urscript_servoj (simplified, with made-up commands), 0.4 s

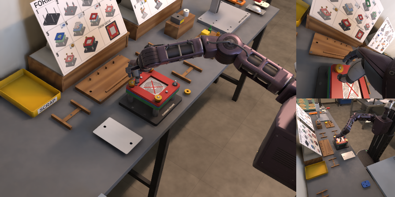R joints 103 5 -116 58 77 -75 90, 657 -32 134, -1 0 -100, 83 -55 0, 38, tips 12 14 104, 20 64 106, 5 64 105, -8 34 55, -18 33 50. Torso joints 569. Base. Camera 71 887 1080, 35 -63 -69, -81 -57 11
servoj([1.8008, 0.0810, -2.0169, 1.0070, 1.3386, -1.3013, 1.5754])
rq_move(136)
set_thumb([0.012, 0.014, 0.104])
set_index([0.020, 0.064, 0.106])
set_middle([0.005, 0.064, 0.105])
set_ring([-0.008, 0.034, 0.055])
set_little([-0.018, 0.033, 0.050])
set_torso([0.569])
set_base([0.000, 0.000, 0.0000])

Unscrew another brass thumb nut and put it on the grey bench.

servoj([1.7568, 0.0611, -2.0227, 0.9748, 1.3113, -1.2781, 1.5976])
set_middle([0.005, 0.065, 0.105])
set_little([-0.018, 0.033, 0.049])
set_base([0.000, 0.000, -0.0001])
